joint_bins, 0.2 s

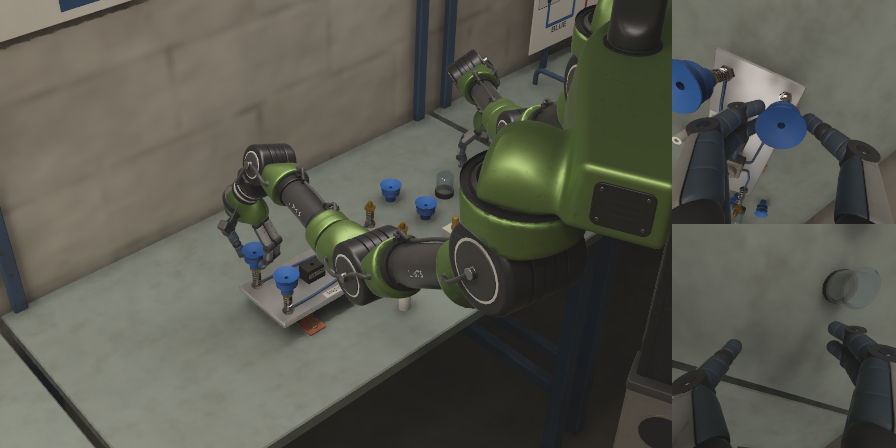R joints 50 43 47 -33 -107 -65, 423 -712 71, 6 2 -100, 98 17 6, 95, tips 0 -57 145, 12 55 146, -12 56 146. L joints -32 48 48 -17 -63 -149, 688 -126 131, -7 1 -100, 99 -8 -7, 41, tips 0 29 145, 12 -29 146, -12 -30 146. Torso joints 651. Base. Camera -141 1070 1284, 38 -70 -60, -89 -46 -2

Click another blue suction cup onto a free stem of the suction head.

119 124 146 131 137 91 148 128 135 128 128 122 128 128 121 128 128 127 134 129 123 126 125 128 136 128 128 120 128 128 121 128 128 128 128 128
